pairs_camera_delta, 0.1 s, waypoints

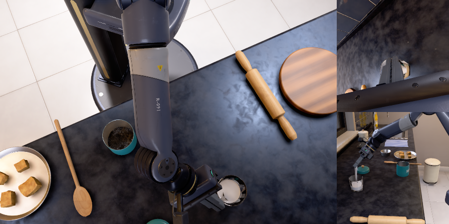R 118 222 738, 64 54 55, -76 57 32, 1. Camera 899, 0 -30 -95

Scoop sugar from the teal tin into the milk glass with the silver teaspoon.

position x=+0 y=-1 z=-4 rotation rx=-0.2 ry=-0.2 rz=+0.3 grip=-1
